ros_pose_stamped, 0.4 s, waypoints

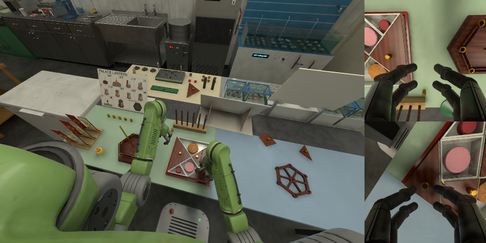R 350 -65 930, 1 1 -100, 75 66 2, 29, tips 18 -23 147, 18 23 147, -18 23 146, -18 -23 147. L 442 222 999, -1 0 -100, 3 100 0, 30, tips 19 23 147, 18 -23 147, -18 -23 146, -18 23 146. Base. Camera 105 18 1660, 59 15 -79, 24 -97 0
right_pose: {position: {x: 0.3495, y: -0.0652, z: 0.9300}, orientation: {x: 0.412, y: 0.911, z: 0.007, w: 0.003}}
right_gripper: {position: 0.0293}
right_thumb: {thumb_x: 0.0180, thumb_y: -0.0227, thumb_z: 0.1470}
right_index: {index_x: 0.0184, index_y: 0.0227, index_z: 0.1466}
right_middle: {middle_x: -0.0184, middle_y: 0.0228, middle_z: 0.1463}
right_ring: {ring_x: -0.0184, ring_y: -0.0229, ring_z: 0.1466}
left_pose: {position: {x: 0.4421, y: 0.2218, z: 0.9989}, orientation: {x: -0.017, y: -1.000, z: -0.001, w: 0.004}}
left_gripper: {position: 0.0301}
left_thumb: {thumb_x: 0.0185, thumb_y: 0.0230, thumb_z: 0.1466}
left_index: {index_x: 0.0184, index_y: -0.0231, index_z: 0.1467}
left_middle: {middle_x: -0.0184, middle_y: -0.0226, middle_z: 0.1462}
left_ring: {ring_x: -0.0184, ring_y: 0.0228, ring_z: 0.1463}
base: {forward: 0.0000, left: 0.0000, turn_left: 0.000}

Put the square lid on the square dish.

right_pose: {position: {x: 0.3825, y: -0.1096, z: 0.9566}, orientation: {x: 0.386, y: 0.922, z: -0.003, w: 0.032}}
right_gripper: {position: 0.0289}
right_thumb: {thumb_x: 0.0180, thumb_y: -0.0227, thumb_z: 0.1462}
right_index: {index_x: 0.0184, index_y: 0.0233, index_z: 0.1461}
right_middle: {middle_x: -0.0184, middle_y: 0.0224, middle_z: 0.1463}
right_ring: {ring_x: -0.0184, ring_y: -0.0229, ring_z: 0.1465}
left_pose: {position: {x: 0.4420, y: 0.2218, z: 0.9990}, orientation: {x: -0.017, y: -1.000, z: -0.001, w: 0.004}}
left_index: {index_x: 0.0184, index_y: -0.0236, index_z: 0.1468}
left_middle: {middle_x: -0.0184, middle_y: -0.0227, middle_z: 0.1461}
left_ring: {ring_x: -0.0184, ring_y: 0.0226, ring_z: 0.1463}
